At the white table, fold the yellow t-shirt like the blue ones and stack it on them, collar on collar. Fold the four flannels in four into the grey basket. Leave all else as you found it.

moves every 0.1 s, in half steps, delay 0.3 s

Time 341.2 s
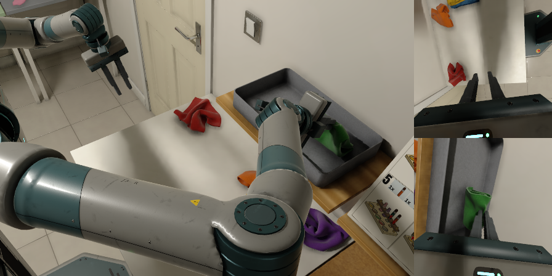C547 R580662416563557553544418537006e515600302 L430696488523597503418521446029e350666528

R510496508
hold
hold
hold
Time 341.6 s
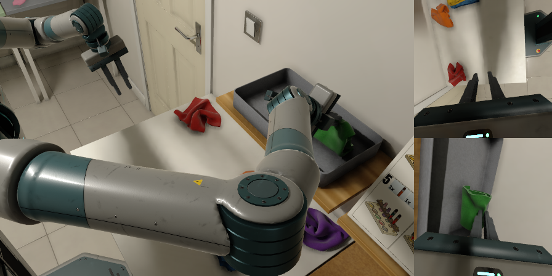C547 R583662418561561551547421538006e516597306 L430696488523597503418521446029e350666528

hold
R493500496497500503500
R485504492495502505500
R480506489492502508500
R475508486492504510500
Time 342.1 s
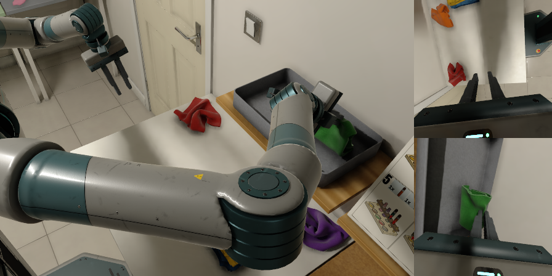C547 R584662418561561550548421539006e516597307 L430696488523597503418521446029e350666528

R475508484491502513500
R473510483491502513500
R472512481489502513500e500482506
R468514480489500513500e500482506
